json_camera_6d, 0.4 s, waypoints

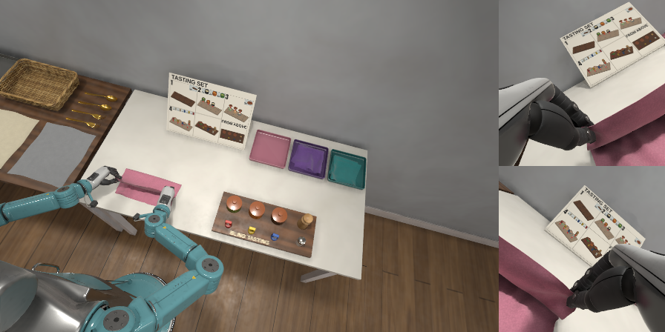R -348 125 1212, -7 5 100, 29 -95 7, 0, tips 17 40 126, 22 49 125, 7 45 125. L -585 54 1222, 31 17 94, -29 95 -7, 0, tips 15 -40 125, 21 -51 126, 5 -46 123. Base. Camera 2051, 10 -45 -89
{"right": {"position": [-0.348, 0.125, 1.212], "rotation": [-0.953, -0.298, -0.049, 0.294, -0.953, 0.068], "gripper": 0.000, "thumb": [0.017, 0.040, 0.126], "index": [0.022, 0.049, 0.125], "middle": [0.007, 0.045, 0.125]}, "left": {"position": [-0.585, 0.054, 1.222], "rotation": [0.904, 0.251, -0.345, -0.293, 0.953, -0.075], "gripper": 0.000, "thumb": [0.015, -0.040, 0.125], "index": [0.021, -0.051, 0.126], "middle": [0.005, -0.046, 0.123]}, "base": [0.000, 0.000, 0.000]}

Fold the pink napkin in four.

{"right": {"position": [-0.356, 0.154, 1.228], "rotation": [-0.953, -0.291, -0.084, 0.291, -0.957, 0.008], "gripper": 0.001, "thumb": [0.018, 0.073, 0.112], "index": [0.019, 0.030, 0.117], "middle": [0.005, 0.037, 0.120]}, "left": {"position": [-0.593, 0.083, 1.238], "rotation": [0.899, 0.267, -0.348, -0.290, 0.957, -0.016], "gripper": 0.000, "thumb": [0.018, -0.070, 0.111], "index": [0.019, -0.029, 0.116], "middle": [0.005, -0.042, 0.121]}, "base": [0.000, 0.000, 0.000]}
